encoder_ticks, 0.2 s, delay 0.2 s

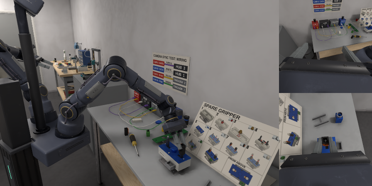R joints 66 31 18 84 103 -55 107, 268 -734 999, -27 -58 -77, -91 42 0, 20. L joints 25 -31 -29 113 38 86 77, 250 340 1284, 69 -58 -43, -66 -75 -5, 110. Torso joints 590. Base. Camera -452 -1004 1497, 77 56 -30, 59 -81 0
2801,2400,2253,3003,3221,1426,3270,20,2334,1694,1722,3329,2476,3028,2921,110,590,0,0,2048

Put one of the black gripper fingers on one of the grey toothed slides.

2800,2411,2247,3008,3209,1436,3287,0,2334,1694,1722,3329,2476,3028,2921,110,590,0,0,2048
